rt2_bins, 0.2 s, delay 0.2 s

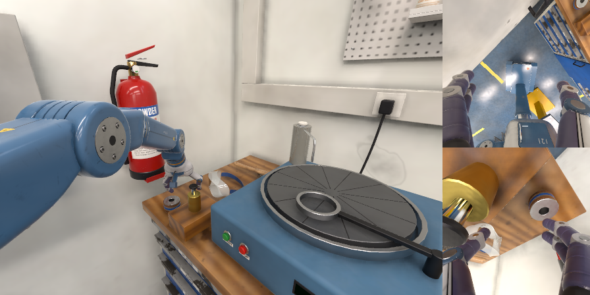R 811 -295 969, 41 -3 -91, 2 100 -3, 83, tips 0 -51 145, 12 49 146, -12 50 146. L 533 108 1339, 0 0 -100, 1 -100 0, 126, tips 0 75 145, 12 -74 147, -12 -74 147. Camera 170 -451 1367, 93 3 -35, 3 -100 -1

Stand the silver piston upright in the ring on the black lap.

0 129 144 123 126 118 126 87 128 128 128 128 128 128 128 128 128 128 128 128 128 128 128 0 128 128 128 128 128 128 128 128 128
